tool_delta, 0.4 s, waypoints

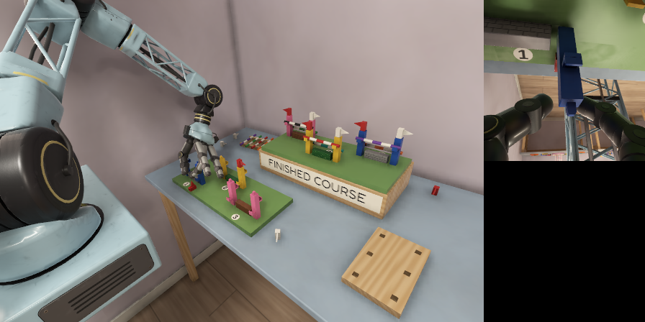R -242 446 749, -33 79 -51, 77 -8 -63, 25, tips 0 -25 176, 30 125 157, 0 23 178, -30 125 157. Base. Camera 544, -6 50 87, 99 12 0

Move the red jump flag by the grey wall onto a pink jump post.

R501503511494515494501t500499500i500500501m500500500r500500500 B500500500
